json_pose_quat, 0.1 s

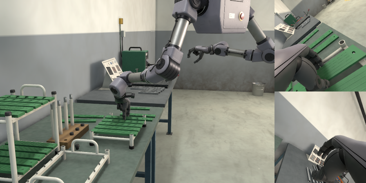R 394 -282 350, 62 11 -78, 74 24 63, 43, tips 15 18 124, 23 76 125, 5 76 125, -11 40 66, -27 38 59. L 348 364 69, 1 0 -100, -60 80 -1, 36, tips 16 -15 125, 22 -66 125, 5 -66 125, -12 -43 55, -28 -40 51. Base. Camera -876 1342 556, 74 -64 -21, -66 -75 0
{"right": {"position": [0.394, -0.282, 0.350], "rotation": [0.228, 0.565, 0.754, 0.245], "gripper": 0.043, "thumb": [0.015, 0.018, 0.124], "index": [0.023, 0.076, 0.125], "middle": [0.005, 0.076, 0.125], "ring": [-0.011, 0.040, 0.066], "little": [-0.027, 0.038, 0.059]}, "left": {"position": [0.348, 0.364, 0.069], "rotation": [0.005, -0.315, 0.949, -0.002], "gripper": 0.036, "thumb": [0.016, -0.015, 0.125], "index": [0.022, -0.066, 0.125], "middle": [0.005, -0.066, 0.125], "ring": [-0.012, -0.043, 0.055], "little": [-0.028, -0.040, 0.051]}, "base": [0.000, 0.000, 0.000]}

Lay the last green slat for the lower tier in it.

{"right": {"position": [0.395, -0.282, 0.350], "index": [0.023, 0.077, 0.125], "middle": [0.005, 0.076, 0.126], "little": [-0.027, 0.037, 0.060]}, "left": {"position": [0.350, 0.364, 0.070], "rotation": [0.006, -0.315, 0.949, -0.005], "gripper": 0.022, "thumb": [0.017, -0.026, 0.123], "index": [0.022, -0.061, 0.124], "middle": [0.005, -0.062, 0.123], "ring": [-0.012, -0.042, 0.056], "little": [-0.027, -0.040, 0.051]}}
